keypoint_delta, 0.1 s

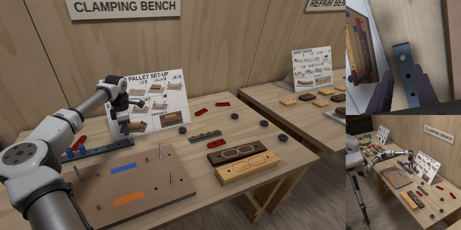R -212 491 569, 0 100 1, 35 1 -94, 30. Base. Head -18 36. Camera 583, 0 58 81, 100 0 0

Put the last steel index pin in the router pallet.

R501505500499499500499499500 B500500500
